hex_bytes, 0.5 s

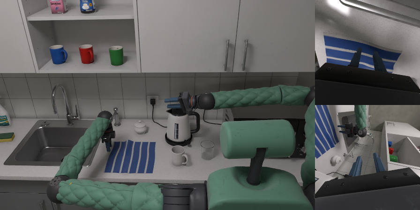R 35 716 1298, -93 20 31, -29 -92 -26, 34. L -325 1055 1379, 0 100 0, 5 0 100, 34. Camera 2027, -1 49 87, 100 3 0

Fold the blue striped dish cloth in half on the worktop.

6D94EEA4BA886A4B96B0D8057FC7FF800800800AFD
